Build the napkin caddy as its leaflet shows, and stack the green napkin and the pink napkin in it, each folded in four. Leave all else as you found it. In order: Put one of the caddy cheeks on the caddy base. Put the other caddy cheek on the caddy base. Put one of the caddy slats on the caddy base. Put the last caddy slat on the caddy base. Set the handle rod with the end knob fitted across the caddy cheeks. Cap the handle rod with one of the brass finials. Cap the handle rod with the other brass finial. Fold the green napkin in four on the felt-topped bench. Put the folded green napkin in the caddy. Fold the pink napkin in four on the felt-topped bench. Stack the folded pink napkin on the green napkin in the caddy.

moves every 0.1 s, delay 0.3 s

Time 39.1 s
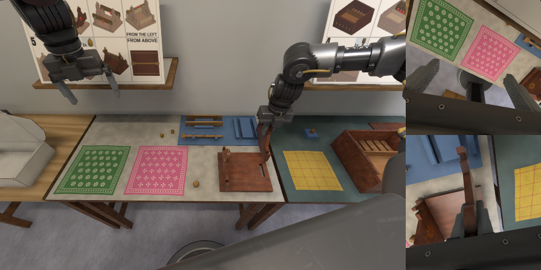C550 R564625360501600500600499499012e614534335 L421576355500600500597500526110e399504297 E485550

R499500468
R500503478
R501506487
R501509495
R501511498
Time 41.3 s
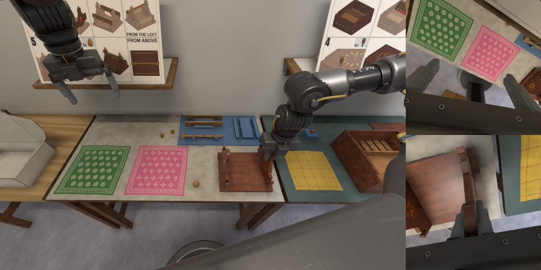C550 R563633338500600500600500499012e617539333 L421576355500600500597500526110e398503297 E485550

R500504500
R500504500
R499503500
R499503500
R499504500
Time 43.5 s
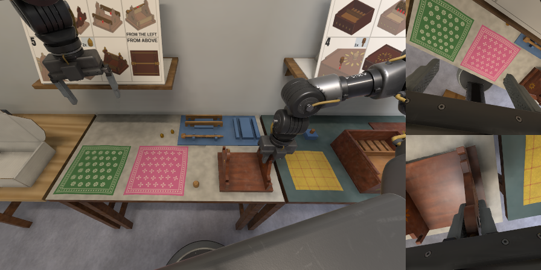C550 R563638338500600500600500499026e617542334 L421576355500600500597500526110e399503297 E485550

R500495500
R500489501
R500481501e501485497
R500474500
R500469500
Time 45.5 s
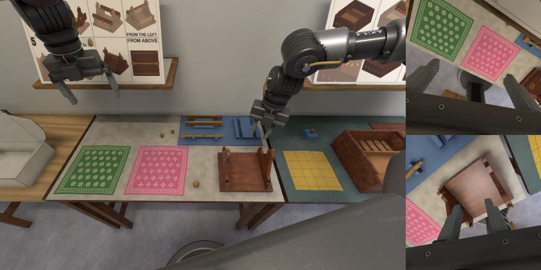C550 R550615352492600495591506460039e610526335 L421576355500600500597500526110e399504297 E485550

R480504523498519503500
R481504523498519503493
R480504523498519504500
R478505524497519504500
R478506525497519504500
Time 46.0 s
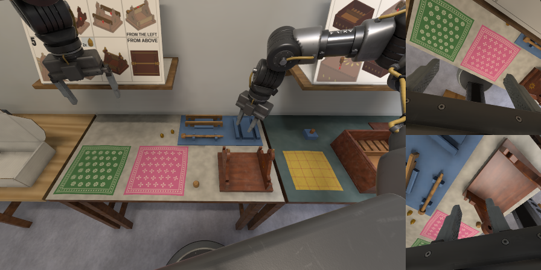C550 R538616365483598494571508430035e600529341 L421576355500600500597500526110e399503297 E485550

R478506525498518504500
R479505525498519504500
R479503525498519503497e480507508
R479504526497518503507e478506508
R479506526498517503500
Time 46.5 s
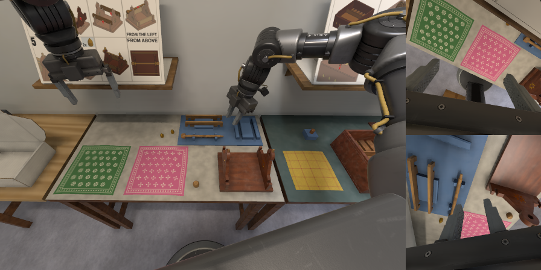C550 R527619377475597496544508411035e592535346 L421576355500600500597500526110e399503297 E485550

R481511523498515503500
R482515521498512503500
R484521521498509502500
R484524522499507502500
R483526522499506501503
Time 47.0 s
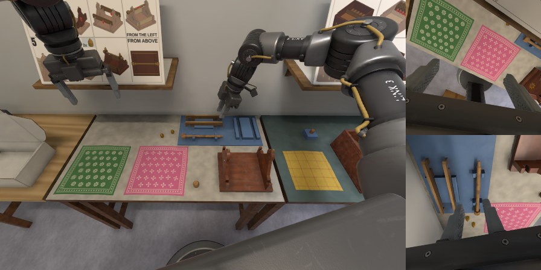C550 R518622389470595499518505402032e583538349 L421576355500600500597500526110e399504298 E485550

R484527522498506501500
R485527520498506501495
R487525517499505501500
R489521511500503501500
R492517506
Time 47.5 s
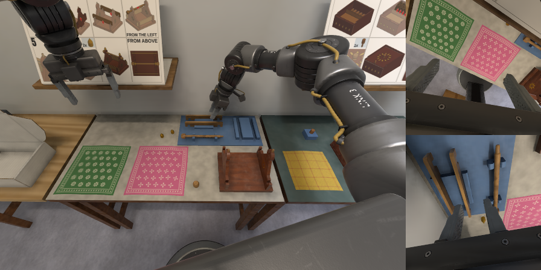C550 R510634400467595499505501400035e568549352 L421576355500600500597500526110e398504298 E485550

R494514503500501500500
R494514502500501500500
R494515501
R495516500501501500503
R496515500
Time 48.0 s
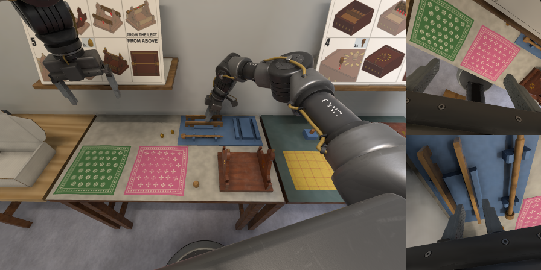C550 R504645405466594500500499400030e555559352 L421576355500600500597500526110e398504298 E485550

R495515500500500500500
R496513500500500500495
R496511500
R497506501
R499502500
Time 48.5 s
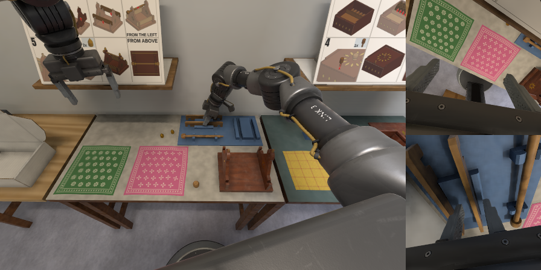C550 R502652405466594500499500400033e551563351 L421576355500600500597500526110e398504298 E485550

hold
R500500500500500500472
R500500500
hold
hold
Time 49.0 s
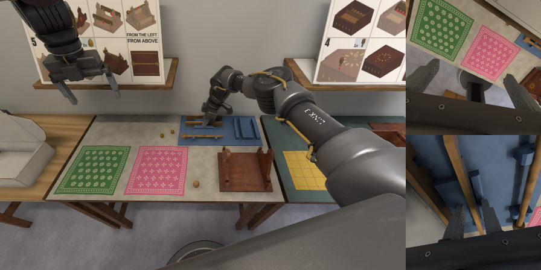C550 R501655405466594500499500400021e549566351 L421576355500600500597500526110e398504298 E485550

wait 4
R500501500
hold
hold
hold
R500497500
R500492500
R501486500
R501483499
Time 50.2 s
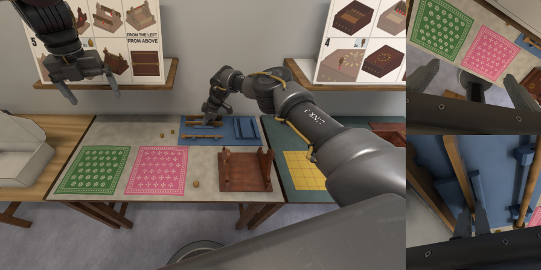C550 R501655405466594500499500400007e549566351 L421576355500600500597500526110e398504298 E485550

R501482499
R500484498
R502486498
R506488495
R512489489e528487503
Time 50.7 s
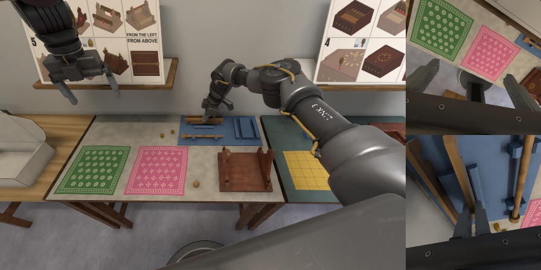C550 R501648405466594501499500400007e552561352 L421576355500600500597500526110e398504298 E485550

R518489484e538485502
R524488478
R527489474
R528490473
R526492473
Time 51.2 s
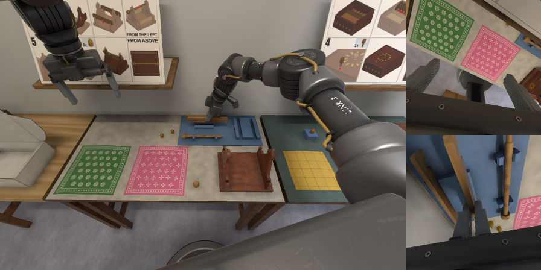C550 R508642399466594501499500400007e568554352 L421576355500600500597500526110e399504297 E485550

R525492473
R524491473
R526490472
R526490472
R526491472
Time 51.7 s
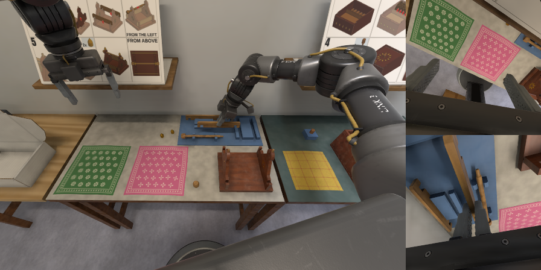C550 R520637387466594501498500400007e586551349 L421576355500600500597500526110e398504297 E485550

R525492474e530493485
R522495475
R518497475
R516501475
R515501475
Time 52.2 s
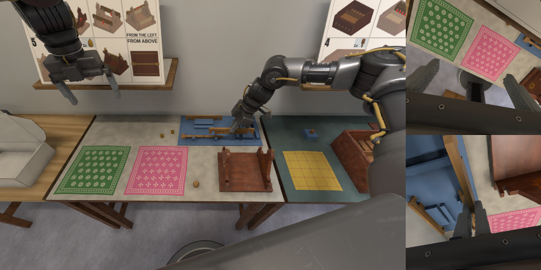C550 R533634372466594501499501400007e607549341 L421577355500600500597500526110e398504298 E485550

R515501475
R514500476
R511501481
R507503487
R504507493
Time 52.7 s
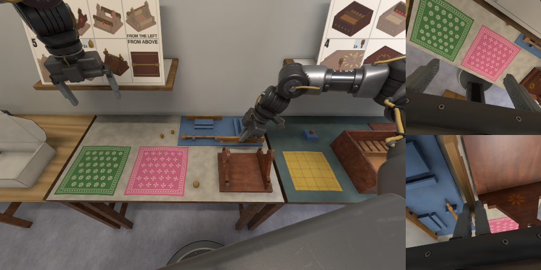C550 R540634361466594501499500400007e615549336 L421577355500600500597500526110e398504298 E485550

R502510497
R501511499
R500509500
R500505500
hold
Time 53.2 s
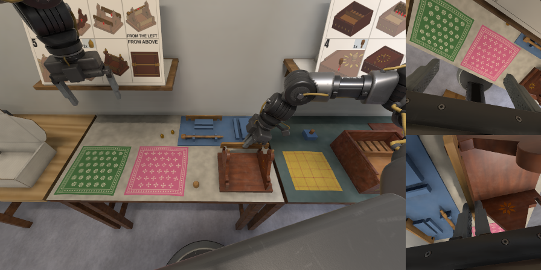C550 R543638356466594500499500400007e620552332 L421577355500600500597500526110e398504298 E485550

hold
hold
R499500501
hold
R499500502
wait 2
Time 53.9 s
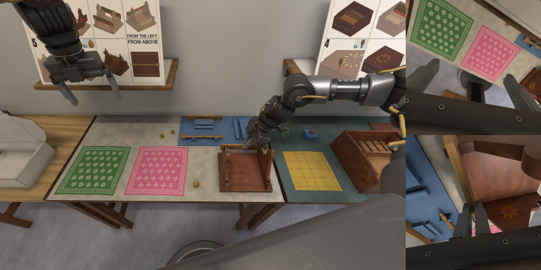C550 R543639357466594500499500400007e619553333 L421577355500600500597500526110e398504298 E485550

R500500500
R500501500
R500503500
R501503500
R501503500e500498500
R501503500
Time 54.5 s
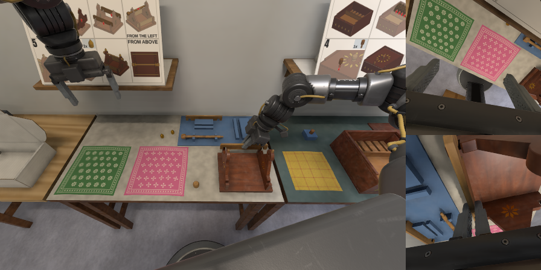C550 R543639357466594500499500400007e619553333 L421577355500600500597500526110e398504298 E485550

R500503499
R500503499
R500504500
R500505500
R500505501
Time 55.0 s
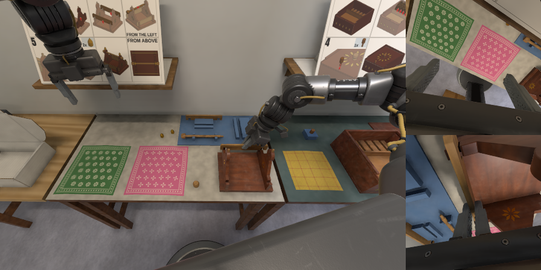C550 R543640357466594500499500400007e619552333 L421576355500600500597500526110e398504297 E485550

R500506500
R500505500
R501505499
R500505499
R500505499
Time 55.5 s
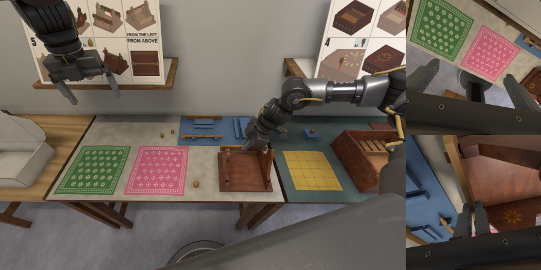C550 R543643357466594500499500400007e618554333 L421576355500600500597500526110e398504298 E485550

R500505500
R501506500
R501508501
R500507500
R500506500
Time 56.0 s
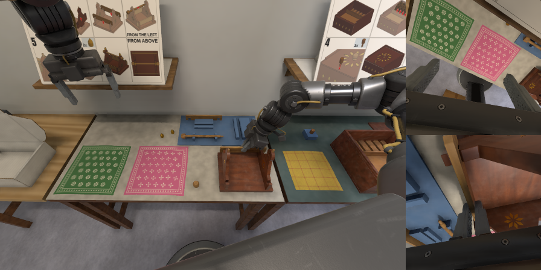C550 R543645357466594500499500400007e618555334 L421576355500600500597500526110e399504298 E485550

R500505500
R500505500
hold
hold
hold
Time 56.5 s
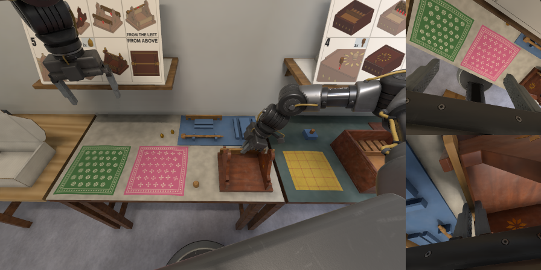C550 R543648357466594500499500400007e618557334 L421576355500600500597500526110e398504298 E485550

R500506499
R500507499
R500506499
R500504499
R500502499
R500500500
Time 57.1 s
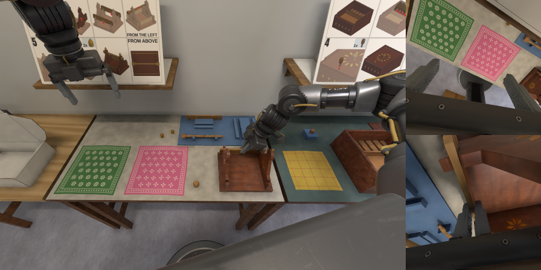C550 R543648358466594501499501400007e618557334 L421576355500600500597500526110e398504298 E485550

R500499500
R500497500
hold
hold
hold
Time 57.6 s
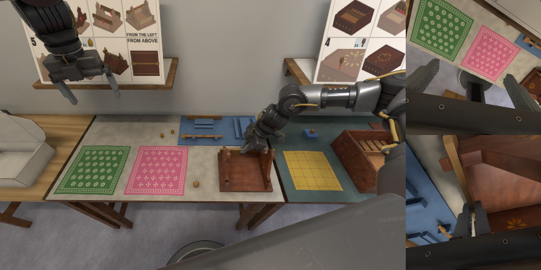C550 R543648357466594500499500400007e618557334 L421576355500600500597500526110e398504297 E485550

R500501499
R500502499
R500503500
hold
R500502500
hold
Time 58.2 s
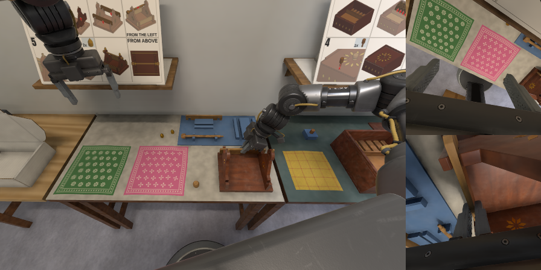C550 R543648357466594500499500400007e618557334 L421576355500600500597500526110e398504298 E485550

hold
R501502500500500500521
hold
hold
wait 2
R499499500
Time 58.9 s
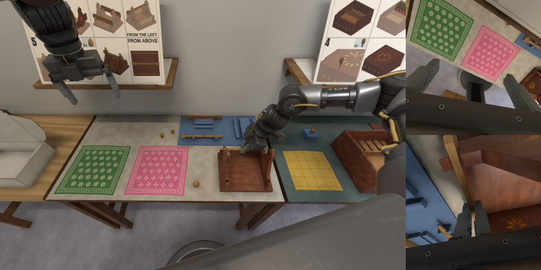C550 R544648357466594501499500400015e618557334 L421576355500600500597500526110e399504298 E485550

R499496500
R500492500
R501485500
R502477500
R501473500e504483498
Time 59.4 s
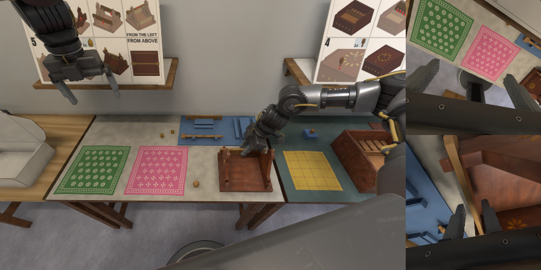C550 R543647357466594501499500400028e618557334 L421576355500600500597500526110e399504298 E485550

R502474501
R498478504
R492482510501500500500
R483488518502500500500
R475495527503501500500
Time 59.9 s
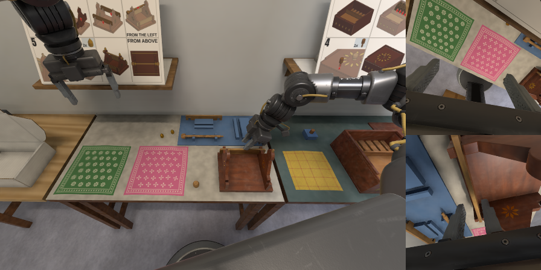C550 R544637358466594501499500400028e620551333 L421576355500600500597500526110e398504298 E485550

R469499533503501500500
R467500536504502500500e465497521
R467500537504502500500
R468500538504502500500
R468500538504501500500
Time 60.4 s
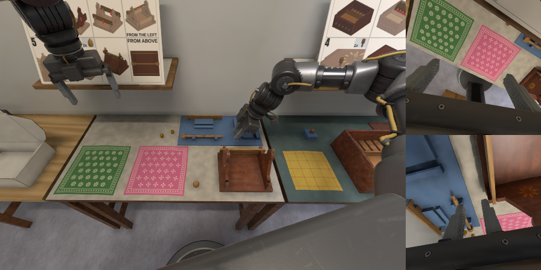C550 R533633369466594504498504400028e611549338 L421576355500600500597500526110e398504298 E485550

R468500538505501500500
R470501535504501500500
R475504532503501500500
R481507529503501500500
R486510526503501500500
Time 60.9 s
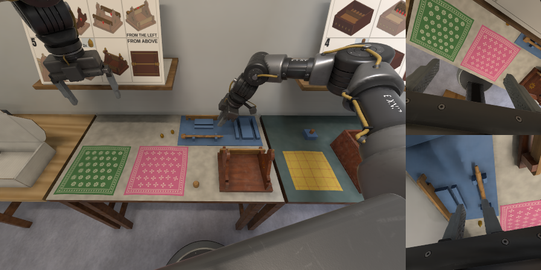C550 R516633390466593512495511401028e588550349 L421576355500600500597500526110e398504297 E485550

R489511526
R491510526502501500500
R492510526
R491511526
R491512524502500500500
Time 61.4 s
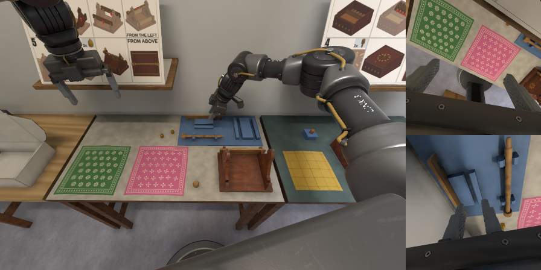C550 R509638404466593515494514401028e574553352 L421576355500600500597500526110e398504298 E485550

R492512518
R494511512
R495509508501501500500
R496510504
R496511503
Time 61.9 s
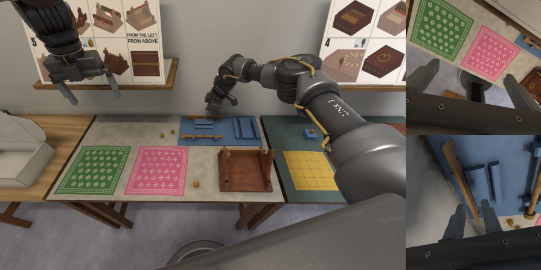C550 R505643413466593517494516401028e562558352 L421576355500600500597500526110e399504297 E485550

R496511503
R496512503
R496513502
R496512502
R496511501
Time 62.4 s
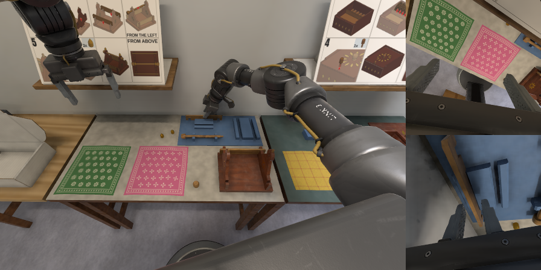C550 R502649416466593517493516402028e554563351 L421576355500600500597500526110e398504298 E485550

R497510502
R497507502
hold
hold
hold
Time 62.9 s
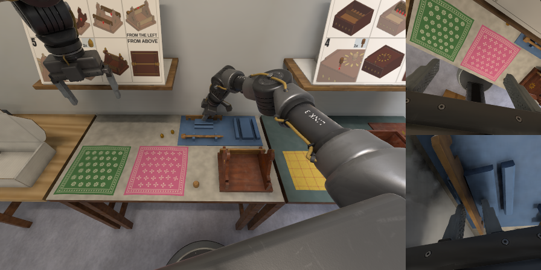C550 R501654417466593517493516402028e548568350 L421576355500600500597500526110e398504298 E485550

R499501500500500500472
hold
hold
hold
hold
hold
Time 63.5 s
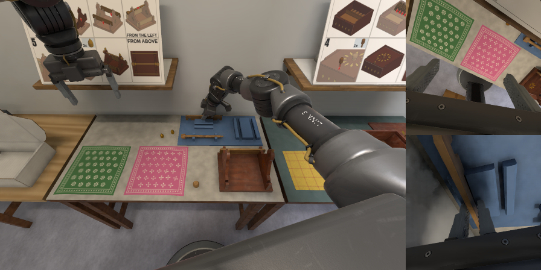C550 R500654417466593518493516402008e547568350 L421576355500600500597500526110e398504298 E485550

hold
hold
R500500499500500500500
R500499499
R500498499500499500500
R500497499500499500500
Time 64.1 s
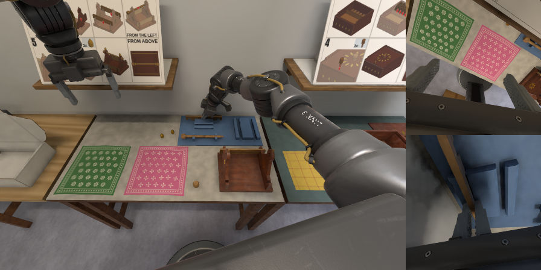C550 R500654417466593517495516402008e547568350 L421576355500600500597500526110e398504298 E485550

R500495500500499500500
R500494500500499500500
R500492500501498500500
R500490499
R500486499
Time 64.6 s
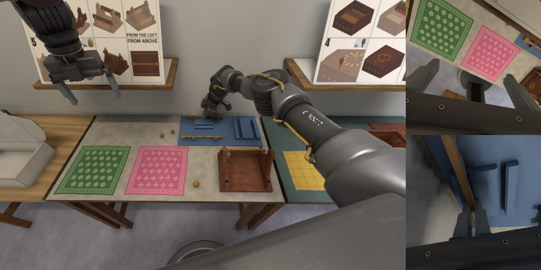C550 R500653417466593516497516401007e547567350 L421576355500600500597500526110e398504297 E485550

R500485498
R500483496e513484504
R501484494499500500500
R506484490
R509482485498499500500
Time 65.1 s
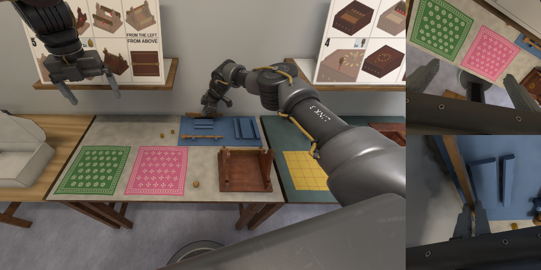C550 R500646416466592517499518402007e552561351 L421576355500600500597500526110e398504297 E485550

R515480476497499500500
R519478468495500501500
R522477463495500501500
R523477461495500500500e544480494
R523476461494499500500
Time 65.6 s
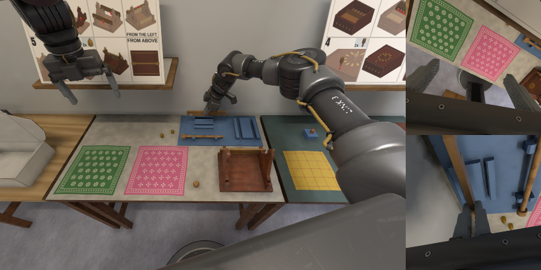C550 R505638408466593514499515401007e563554352 L421576355500600500597500526110e399504297 E485550

R523475461494500500500
R523475460494500500500
R523474458495500500500
R523474459494499500500
R524475460494499500500
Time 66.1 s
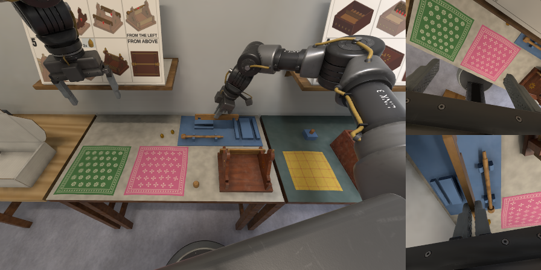C550 R516627389466594507499507400007e585546349 L421576355500600500597500526110e398504298 E485550

R523477461494500500500e531486484
R524478459494500500500e532487482
R523480459494500500500e529489482
R521482459494500500500
R518488460493500500500
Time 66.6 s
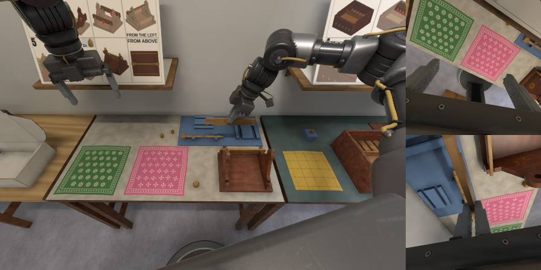C550 R527614370465594499499499400007e603539342 L421576355500600500597500526110e398503298 E485550

R515493461493499500500
R512497461492499500500
R511498460492500500500
R512500460492500500500
R512503462493500500500
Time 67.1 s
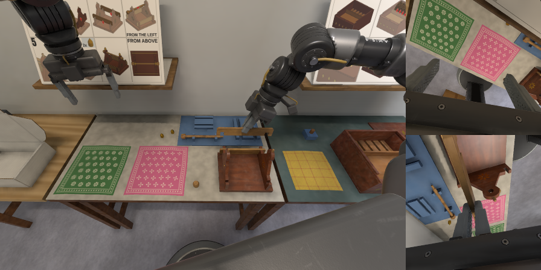C550 R537608348465593489499488401007e618537332 L421576355500600500597500526110e398504298 E485550

R509508467494500500500e512503490
R505512474e508503493
R502516480e505508497
R500520483501499500500
R500523484503500500500
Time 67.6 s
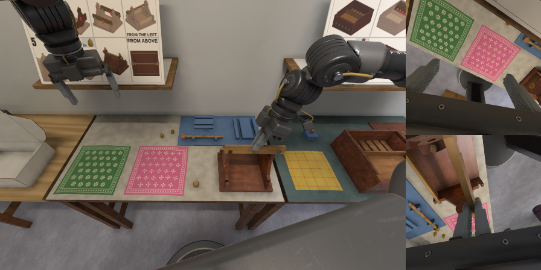C550 R542609332465592480499478402007e624539328 L421576355500600500597500526110e398504298 E485550

R501525485504500500500
R502523488504500500500
R501521492504500500500
R501519495505500500500
R500517496505500500500
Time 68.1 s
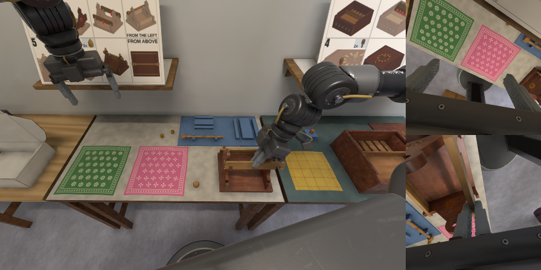C550 R542621323465592483499482402007e626544327 L421576355500600500597500526110e398504298 E485550

R500517497506500500500
R500517498506500500500
R500517499506500500500
R500516499506500500500e499507502
R500514498506500500500e497501503
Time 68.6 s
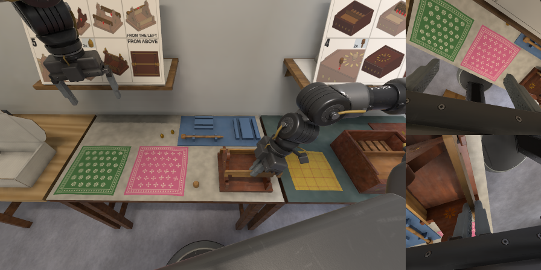C550 R543631321465594492499491400007e626552327 L421576355500600500597500526110e398504298 E485550

R500511498505500500500e496498503
Re497498502
hold
hold
hold
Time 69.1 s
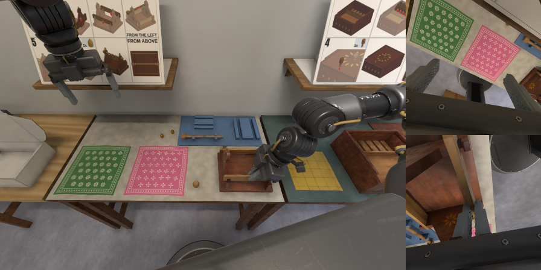C550 R543637320466594500499499400007e625553328 L421576355500600500597500526110e398504297 E485550

R500500500
hold
R499501500
R498502500
R498502499
R498502499
R498502499
